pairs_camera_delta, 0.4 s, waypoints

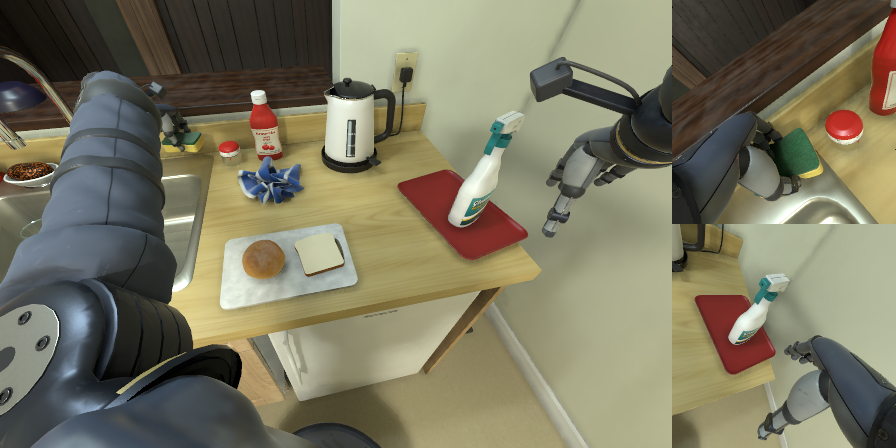R 309 -31 380, 0 69 73, 55 -61 58, 96, tips 15 -12 123, 21 106 124, 4 106 125, -13 107 122, -28 104 102. L -441 -244 787, 20 62 76, 0 77 -64, 28, tips 15 -16 125, 15 -75 126, 6 -44 71, -10 -41 63, -21 -39 57. Camera 498, 0 -69 -73

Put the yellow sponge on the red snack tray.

R: position x=+0 y=+0 z=+0 | L: position x=+47 y=-15 z=-54 rotation rx=+0.1 ry=+12.2 rz=+12.3 grip=-19 thumb thumb_x=+1 thumb_y=-13 thumb_z=-2 index index_x=+1 index_y=+12 index_z=-2 middle middle_x=+0 middle_y=+0 middle_z=-3 ring ring_x=+0 ring_y=+0 ring_z=-3 little little_x=+0 little_y=-1 little_z=-2
